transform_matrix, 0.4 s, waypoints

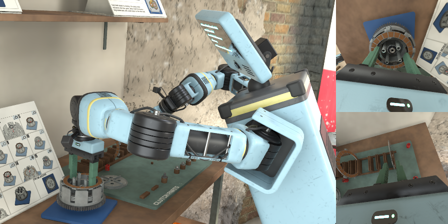R 573 -202 124, 70 -7 -71, -9 -100 0, 21. L 530 345 103, 0 0 -100, 96 -27 0, 66. Base. Camera -59 1377 602, 31 -92 -24, -94 -34 9
right matrix: 0.704 -0.093 0.704 0.573 -0.064 -0.996 -0.067 -0.202 0.707 0.002 -0.707 0.124; gripper: 0.021
left matrix: 0.268 0.963 0.003 0.530 0.963 -0.268 -0.003 0.345 -0.002 0.004 -1.000 0.103; gripper: 0.066
base: 0.000 0.000 0.000

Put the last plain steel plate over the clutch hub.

right matrix: 0.704 -0.093 0.704 0.576 -0.064 -0.996 -0.067 -0.202 0.707 0.002 -0.707 0.121
left matrix: 0.268 0.963 0.004 0.529 0.963 -0.268 -0.003 0.344 -0.002 0.004 -1.000 0.103; gripper: 0.072
